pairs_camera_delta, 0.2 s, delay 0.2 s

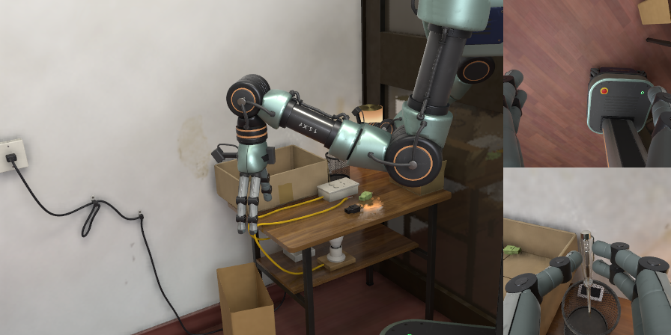R 270 -112 1946, -65 -1 76, 69 -43 58, 10, tips 0 -14 145, 12 13 146, -12 13 146. L 12 85 1182, 8 93 35, 28 -36 89, 126, tips 0 75 145, 12 -74 147, -12 -74 147. Camera 781, -8 -93 -36

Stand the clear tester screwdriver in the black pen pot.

R: position x=+2 y=+45 z=+17 rotation rx=-0.1 ry=+0.0 rz=-0.1 grip=-10 thumb thumb_x=+0 thumb_y=+4 thumb_z=-2 index index_x=+0 index_y=-3 index_z=-1 middle middle_x=+0 middle_y=-3 middle_z=-1 | L: position x=+0 y=+0 z=+0
